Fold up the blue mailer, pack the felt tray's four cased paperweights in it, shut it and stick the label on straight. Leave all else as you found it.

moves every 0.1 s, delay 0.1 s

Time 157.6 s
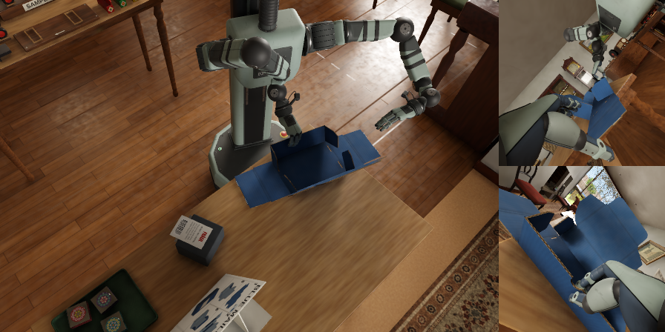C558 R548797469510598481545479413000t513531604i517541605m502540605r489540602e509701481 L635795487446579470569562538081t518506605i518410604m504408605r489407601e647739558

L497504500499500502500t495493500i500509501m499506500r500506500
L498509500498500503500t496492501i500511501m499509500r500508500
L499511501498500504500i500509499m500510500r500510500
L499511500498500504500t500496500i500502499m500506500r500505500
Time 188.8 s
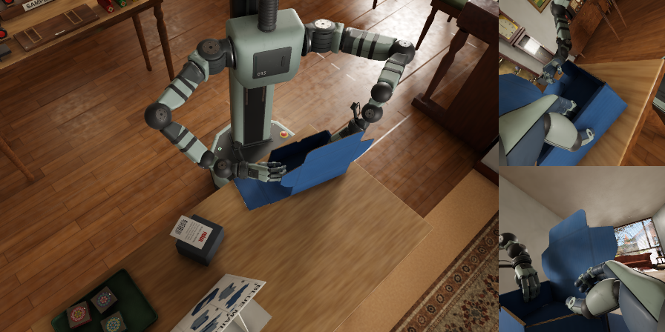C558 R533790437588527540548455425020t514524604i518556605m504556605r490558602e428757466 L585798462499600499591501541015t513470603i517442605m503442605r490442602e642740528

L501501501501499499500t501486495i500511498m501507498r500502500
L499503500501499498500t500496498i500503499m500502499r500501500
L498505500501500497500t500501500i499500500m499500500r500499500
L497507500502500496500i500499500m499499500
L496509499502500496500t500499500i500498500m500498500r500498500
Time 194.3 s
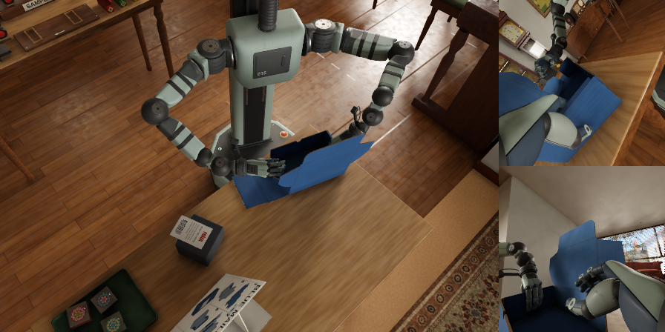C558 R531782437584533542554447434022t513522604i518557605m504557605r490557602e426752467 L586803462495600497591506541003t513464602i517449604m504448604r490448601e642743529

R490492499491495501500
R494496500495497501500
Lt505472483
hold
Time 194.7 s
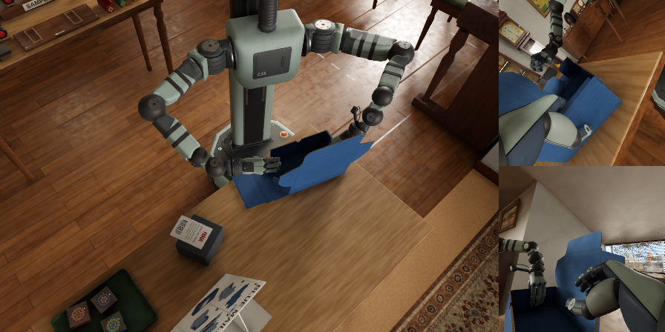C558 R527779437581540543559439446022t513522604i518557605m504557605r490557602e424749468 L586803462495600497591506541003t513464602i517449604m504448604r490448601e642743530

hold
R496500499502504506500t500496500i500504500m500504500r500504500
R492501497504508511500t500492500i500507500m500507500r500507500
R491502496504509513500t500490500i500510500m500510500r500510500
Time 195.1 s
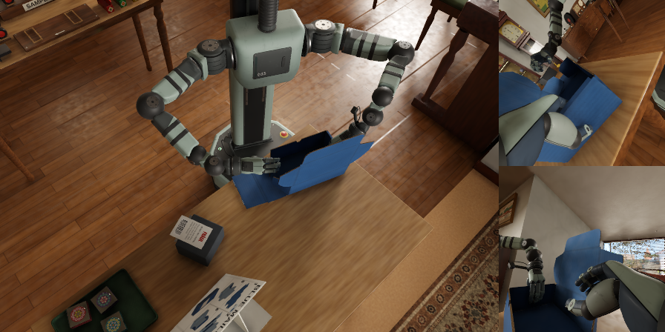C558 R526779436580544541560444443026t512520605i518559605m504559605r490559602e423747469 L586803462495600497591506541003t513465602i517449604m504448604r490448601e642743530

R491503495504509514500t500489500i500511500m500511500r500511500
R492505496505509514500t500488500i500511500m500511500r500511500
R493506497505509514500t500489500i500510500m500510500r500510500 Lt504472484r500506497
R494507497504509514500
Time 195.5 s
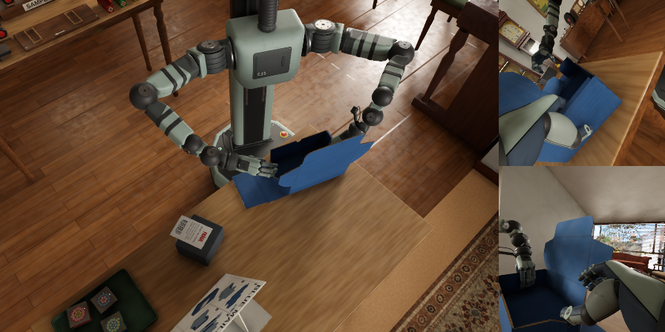C558 R522782434575557534561461431053t512507605i518572605m504572605r489573602e418741474 L586803462495600497591506541003t513465602i517449604m504448604r490448601e642743529

R495507497504509514500
R496508497504509514500
R496510497504510514500
R497512498503510514500
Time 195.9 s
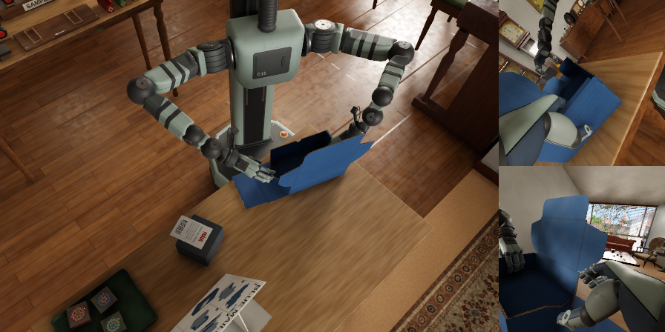C558 R519786432566570528557478421063t512502605i518577605m504577605r489577602e417736476 L585803462495600497591506541003t513465602i517449604m504449604r490448600e642743529

R498514498503509513500
R499515498503509513500
R502516499503509514500e515491488
R509517502502509513500
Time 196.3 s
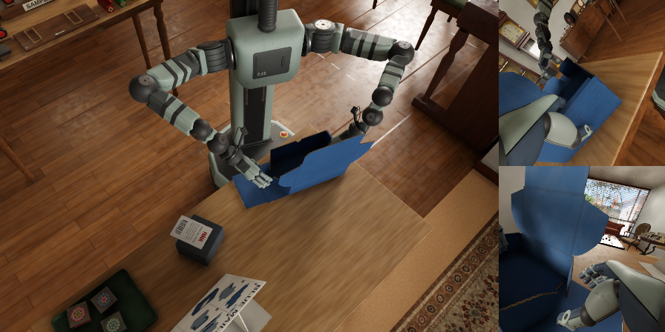C558 R518792431555581523548493412063t512501605i518577605m504577605r489577602e420732474 L585803462495600497591506541003t513465602i517450604m504449604r490448600e642743529

R516517506501508511500
R520511508500505506500
R522505510 Lt505473484m500510495
R524502511
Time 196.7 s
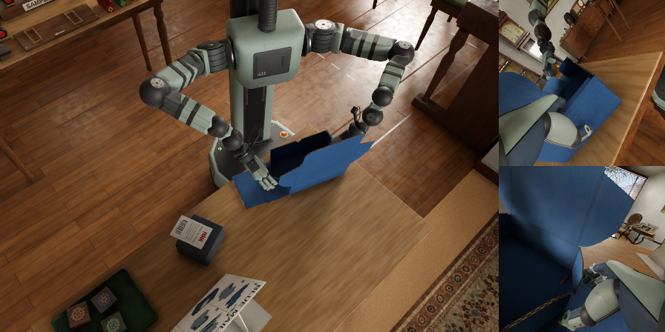C558 R525798433546587520539500408063t512501605i518577605m504577605r489577602e430728467 L585803462495600497591506541003t513465602i517449604m504449604r490448600e642743529

R525501511
R525500511500500500500
R524499511 L500505501
R524499511t501501500
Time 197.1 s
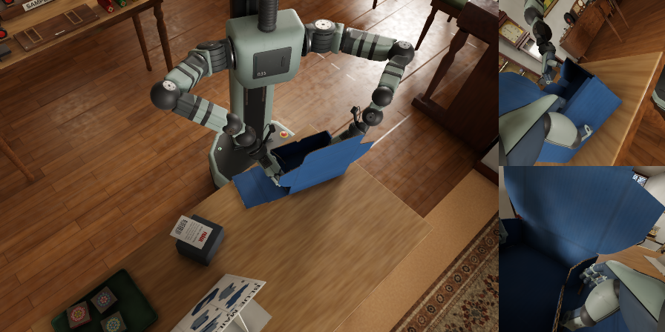C558 R536799438546587520540500408063t512501605i517577605m504577605r489577602e440726461 L585803462495600497591506541003t513465602i517450604m503449604r490448600e642743529

R523499510
R515499507
Ri500500501
Rt502499500
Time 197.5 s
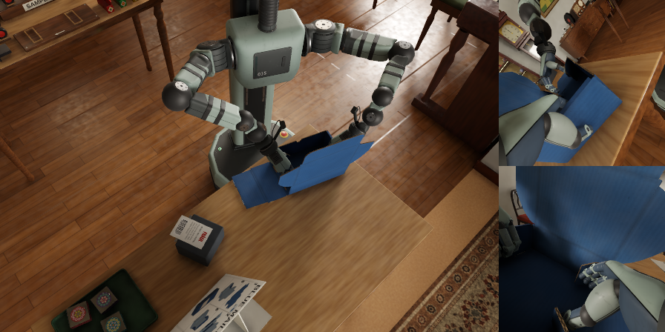C558 R544799441546587520539500408062t512503605i517577605m504577605r489577602e449724458 L585803462495600497591506541003t513465602i517450604m503449604r490448600e642743529

hold
hold
Rt501495500i501504500m500503501r500503500
Rt501491499i501509499m500507500r500507500
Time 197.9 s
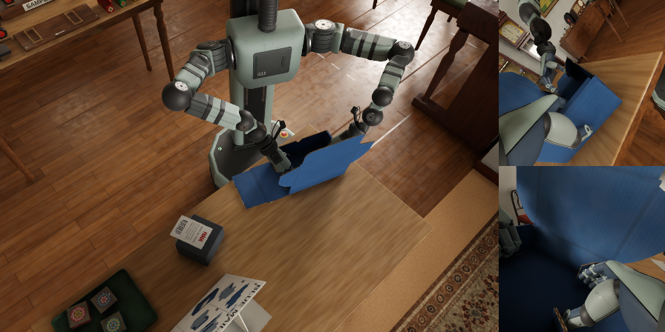C558 R543799441546587520540500408062t513502605i517576606m504577605r489577602e449724458 L585803462495600497591506541003t513465602i517450604m503449604r490448600e642743529

R500500500t500487498i500511498m500509500r500510500
Rt500484496i500515496m500510499r500511499
Rt500482494i500517494m500511498r500510497 Lt504473485r501507497
Rt500484492i500517492m500510496r500509496
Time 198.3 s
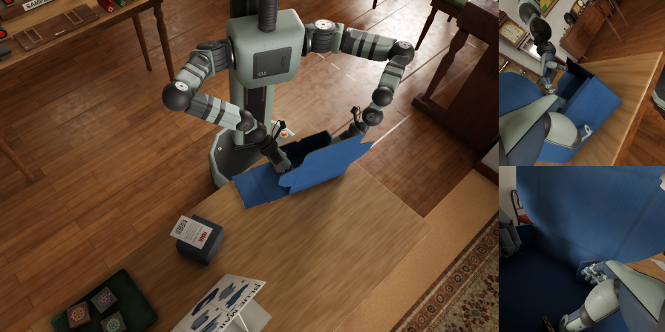C558 R544799441546587520540500408081t513488602i518591604m503588605r489589602e449724458 L585803462495600497591506541003t513465602i517450604m503449604r490448600e642743529

Rt500488493i500512493
Rt500495495m500503498
Rt500499498i500503497
Rt500501499i500502497
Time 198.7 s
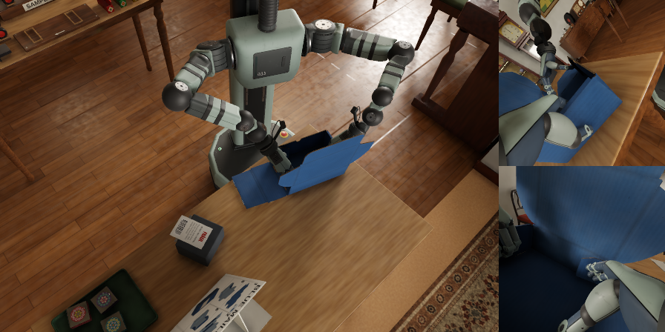C558 R544799441546587520540500408081t513476596i518602598m503596601r489597598e449724458 L585803462495600497591506541003t513465602i517450604m503449604r490448600e642743529

Rt500498499i500497500
Rt500501501i500495502
Rt500504503
R500500501
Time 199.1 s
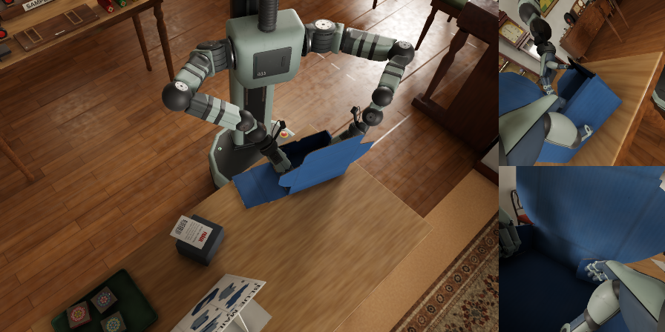C558 R543799441546587520540500408081t513477596i518597600m503596601r489597598e449724458 L585803462495600497591506541003t513465602i517450604m503449604r490448600e642743529

Rt500505502
R501500501t500510504i500493503m500496501
Rt501522506i500486504m500492502
Rt501526506i500485504m500492502
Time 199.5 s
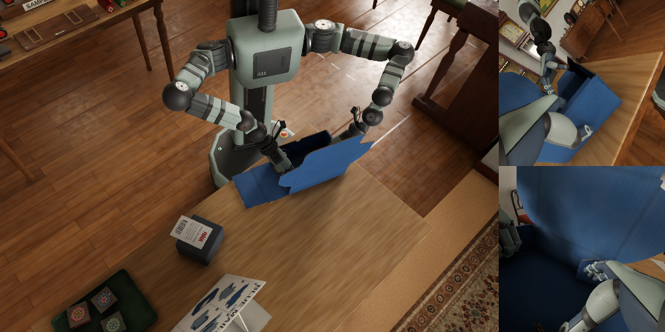C558 R544799441546587520540500408081t512486601i517592602m503594602r489597598e450724458 L585803462495600497591506541003t513465602i517450604m503449604r490448600e642743529

Rt500514503i500493502m500497501
Rt500501500i500503499m500502499
Rt500490498i500508498m500504499
R500500502t500486497i500509497m500505499
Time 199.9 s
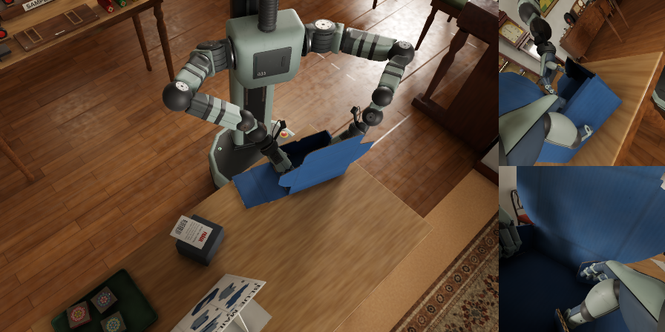C558 R544799441546587520539500408071t513504605i517584604m503589603r489597598e450724458 L585803462495600497591506541003t513465602i517450604m503449604r490448600e642743529

R502500505t500487497i500507498m500505499
R503499508t500490497
R503499509t500493498i500503499m500502499
R501493507t500495499i500502499
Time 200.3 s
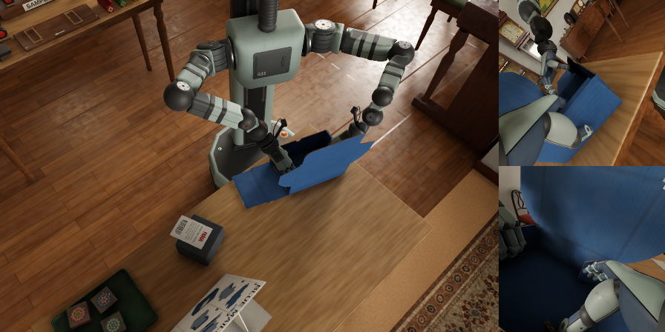C558 R545799444546587520539500408081t512490602i517592602m503594602r489597598e451723458 L585803462495600497591506541003t513465602i517450604m503449604r490448600e642743529

R497477502499499499500t501496499i500502499m500501500e492491506
R492467498497497498500
R486469496495495497500t501497499
R479476495494493495500t500496498i500502499m500501500
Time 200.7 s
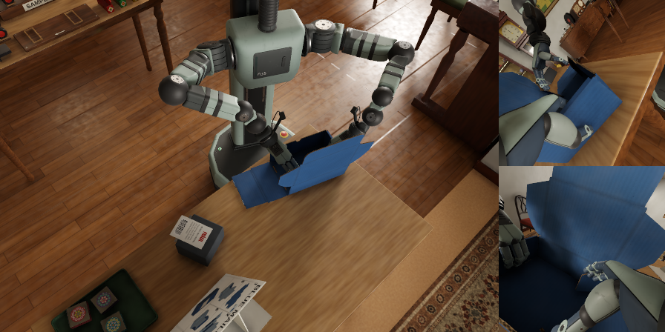C558 R543789444547586518542496409081t513486601i517594601m503595602r489597598e447720461 L585803462495600497591506541003t513465602i517450604m503449604r490448600e642743529

R470482495492490494500
R462485494490489493500t500498499
R459489494490489492500
R460493495490489492500
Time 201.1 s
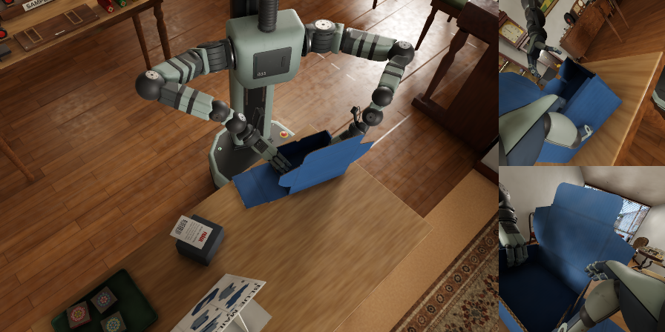C558 R529781441553584514553480418081t513483599i517596600m503596602r489597598e428724470 L585803462495600497591506541003t513465602i517450604m503449604r490448600e642743529

R463498497490488492500
R466501498490488493500
R467501498490488493500
R467502499490488492500
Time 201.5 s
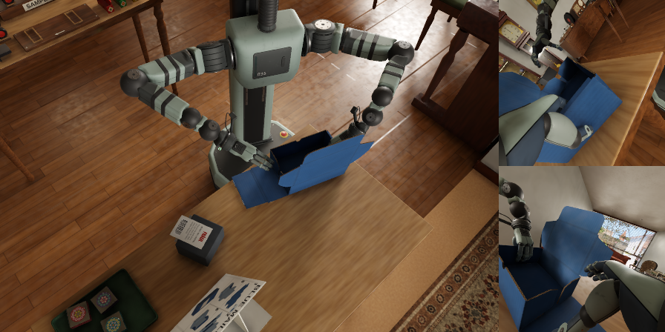C558 R514780440560579512563462432081t513483599i517596600m503596602r489597598e410736484 L585803462495600497591506541003t513465602i517450604m503449604r490448600e642743529

R467503499489488492500
R469505500489488492500
R470507501490488492500
R475508502492490494500
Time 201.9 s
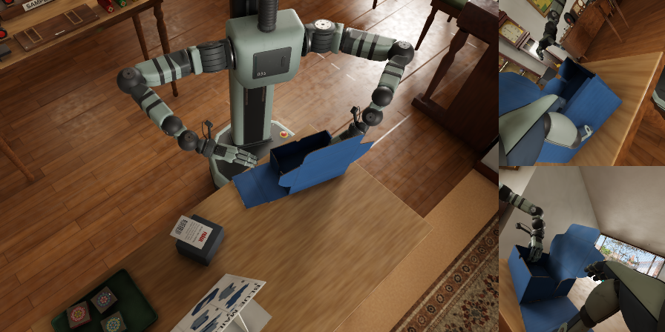C558 R500781440567573510568444452081t513483599i517596600m503596602r489597598e404744495 L585803462495600497591506541003t513465602i517450604m503449604r490448600e642743529

R487504501495495497500
hold
hold
hold
hold
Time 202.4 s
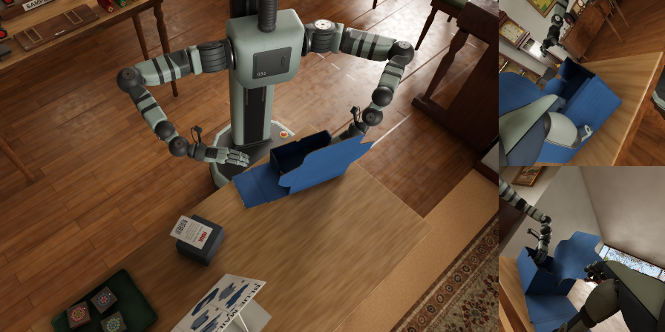C558 R495783440570571510568439460081t513483599i517596600m503596602r489597598e403746497 L585803462495600497591506541003t513465602i517450604m503449603r490449600e642743529

hold
R501499501
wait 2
R491501509496495497500t500501500m500499500 L501503501t505472484m501511495r500506497
R482503518493491494500t500504503i500497503m500495503r500496502 L501501502
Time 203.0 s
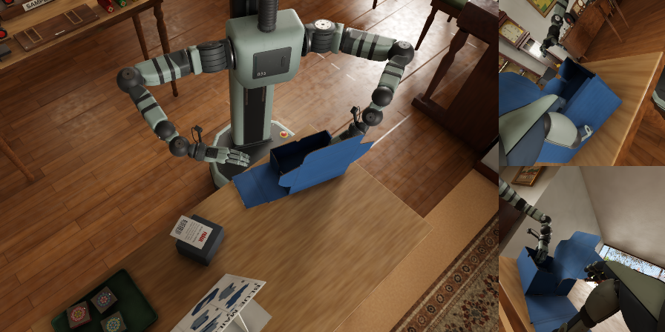C558 R495783440570571511569439460081t513483599i517596600m503596602r489597598e403746497 L585803462495600497591506541003t513465602i517450604m503449603r490449600e642743529

R478506520491490493500t500508504i500493504m500492503r500493504 L500500502
R479507519491490493500t500510505i500490505m500490503r500490504 L500501502500501500500
R481510517491489493500t500511503i500489503m500489501r500489502 L500501502500503500500
R482513515491489493500t500510501i500489501m500490500r500489501 L500500502500504500500
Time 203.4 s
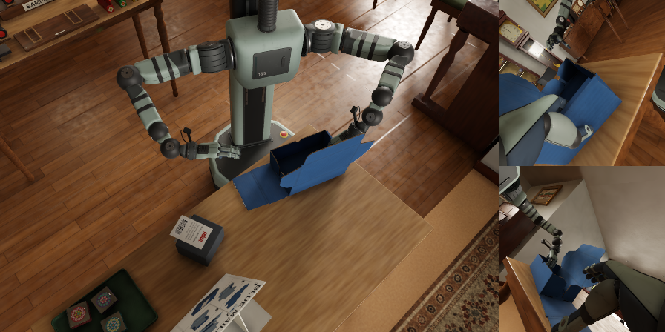C558 R487785448575566512566428478081t513489603i517590604m503588605r489590602e400750504 L585802462495600497591506540003t514465602i517450604m504449604r490449599e642743529

R484515512490489493500t500510500i500491500m500495500r500490500 L500500502500505500500
R485516509490489493500t500508500i500496500m500495500r500495500 L500501502500506500500
R488516505491490494500t500505499i500496500m500495500r500496500 L500501502500506500500
R490516502492491494500t500503500i500493500e514500468 L500500502500505500500
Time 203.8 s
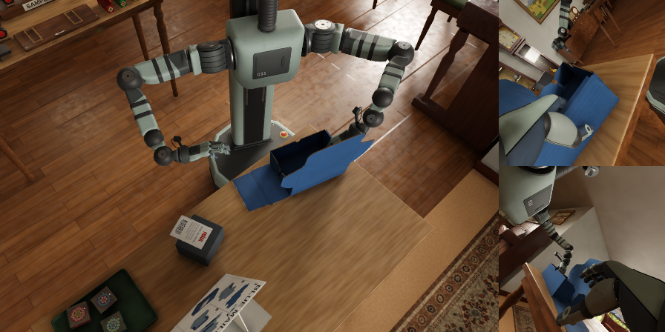C558 R480791452579559516560420500063t513502606i517578605m503579605r489578602e401750501 L585802462495600498594506533003t515465602i517449604m504450603r490451599e642742528

R492520500494493496500t500498499i500499500m500499500r500499500 L500501502500504500500
R493527499497496498500t500501500i500499500m500499500r500499500 L500501503500504500500t502472484i500521489
R494531498t500515499i500493500m500496500 L500500503500503500500
R496534498t500501500i500501500m500500501
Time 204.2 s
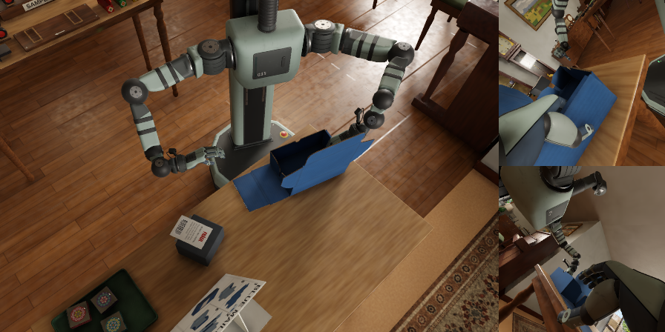C558 R476801452580556519555417513059t513503605i517574605m503575605r489576602e407753489 L585802463494600499596506527002t515465602i517449605m504451603r490452598e641741526

R498535498t500497500m500501500 L500501501500501500500
R501533499 L500503501
R503528500 L500505501
R504523500 Lt501473484i501522489m500509495
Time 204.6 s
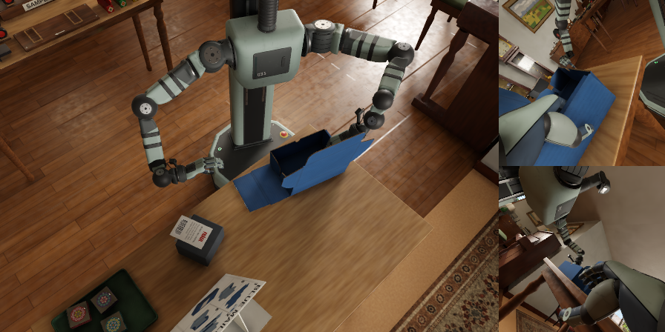C558 R474815451581556519555417513057t513505605i517575605m503575605r489575602e413768486 L585803463495600499597506525002t515465602i516449604m504451603r490452598e641741526

R503517500
R502508500500500500500 L500504501500500500500
hold
hold
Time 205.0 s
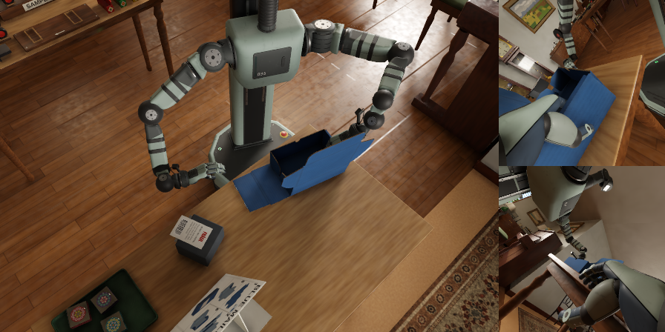C558 R476823451581556519554417513058t513504605i517575605m503575605r489575602e416775486 L585803463494600498597506525002t515465602i517449604m503451603r490453598e641741526

R500501498 L500501501
R499504495 L500497501t500472484r500501500
R499505495 L501497499500501500500
R499504495 L502497497499502500500e498502495
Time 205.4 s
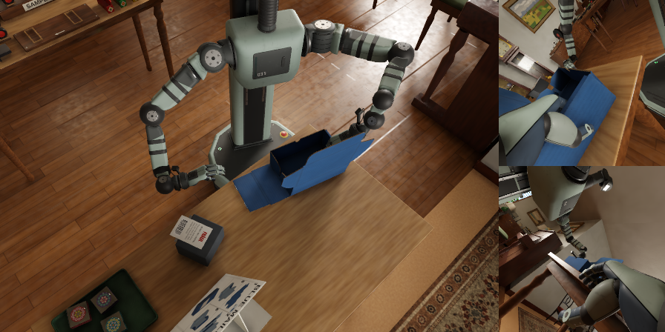C558 R475824449581556519554417513058t513504605i517575605m503575605r489575602e417777486 L585802463495600499597506524002t515465603i517449604m503451603r490452598e641741526

R499504495500499500500 L502498493499504500500
R498505494 L503500490500505500500
R498505494 L502500487500506500500
R498504494 L501498485500507500500
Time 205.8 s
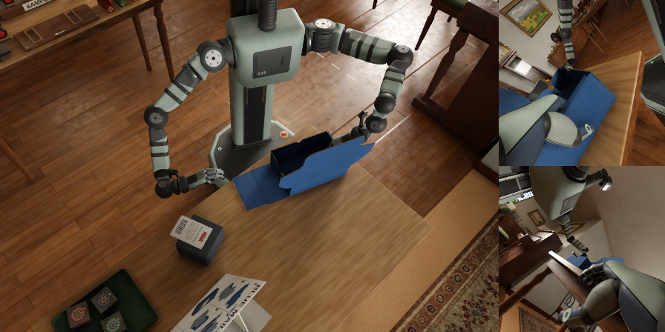C558 R475826446581556520554417513059t513504605i517575605m503575605r489575602e420780486 L586802459494600499598506518002t515465603i517449604m503451603r490452598e639741522

R499504495 L497498484500507500500
R499503497 L494499484499506500500t499472484
R500501499 L490500485499505500500
L486500487500505500500
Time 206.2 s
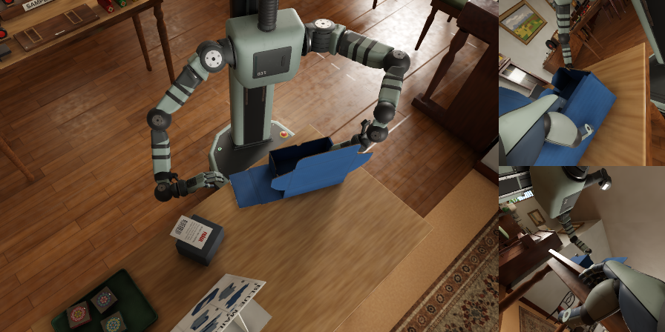C558 R474828444581556520554417513059t513504605i517575605m503575605r489575602e422783485 L584802452494600499599506509002t515465603i517449604m503451603r490452598e634739513

L484500489500504500500
L483499491
L484499493499501500500
L488499495499501500500
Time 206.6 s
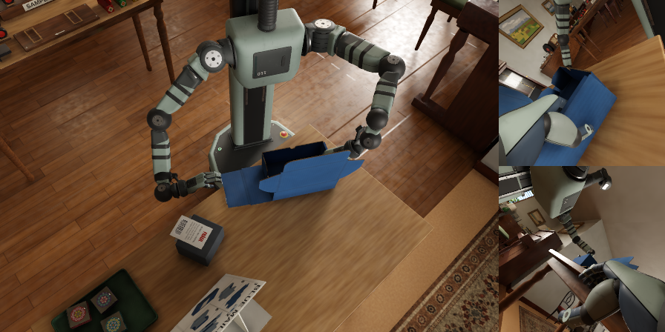C558 R474828444581556520554417513059t513504605i517575605m503575605r489575602e422783485 L577802447494600500600506504003t514465603i517449604m503451603r490452598e627738506

L493499497500501500500
L497500499
L499503500
L500506501
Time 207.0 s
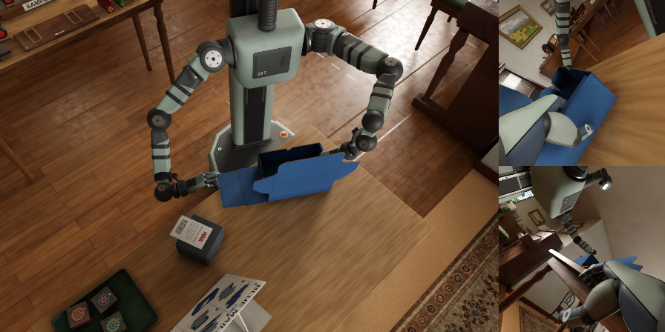C558 R474828444581556520554417513059t513504605i517575605m503575605r489575602e422783485 L574802445495600500600505503003t514465603i517449604m503451603r490452598e625738503

hold
hold
hold
R502495494500502500500
R504490488500503500500
